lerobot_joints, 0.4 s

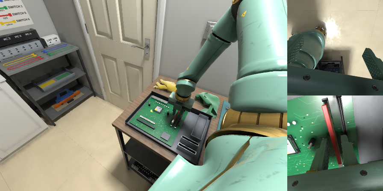R joints -33 130 -22 119 -88 21 102, 298 -465 54, 0 0 -100, -97 -24 0, 23. L joints 53 127 -63 127 127 -80 -64, 221 520 218, 1 0 -100, 100 0 1, 110. Torso joints 345. Base. Head -43 43. Camera 124 -57 566, 53 -50 -68, -68 -73 0
{"right_j1.pos": -33.1, "right_j2.pos": 129.9, "right_j3.pos": -22.0, "right_j4.pos": 119.0, "right_j5.pos": -88.4, "right_j6.pos": 21.2, "right_j7.pos": 102.2, "right_grip.pos": 21, "left_j1.pos": 52.9, "left_j2.pos": 126.9, "left_j3.pos": -63.0, "left_j4.pos": 127.0, "left_j5.pos": 127.0, "left_j6.pos": -79.7, "left_j7.pos": -63.6, "left_grip.pos": 100, "t1.pos": 344.7, "forward.pos": 0.0, "left.pos": 0.0, "turn_left.pos": 0.0, "pan.pos": -43.1, "tilt.pos": 42.9}

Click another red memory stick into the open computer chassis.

{"right_j1.pos": -22.6, "right_j2.pos": 131.2, "right_j3.pos": -26.4, "right_j4.pos": 122.2, "right_j5.pos": -82.2, "right_j6.pos": 26.4, "right_j7.pos": 93.2, "right_grip.pos": 21, "left_j1.pos": 53.0, "left_j2.pos": 126.9, "left_j3.pos": -63.0, "left_j4.pos": 127.0, "left_j5.pos": 127.0, "left_j6.pos": -79.7, "left_j7.pos": -63.7, "left_grip.pos": 100, "t1.pos": 344.7, "forward.pos": 0.0, "left.pos": 0.0, "turn_left.pos": 0.0, "pan.pos": -43.0, "tilt.pos": 42.9}
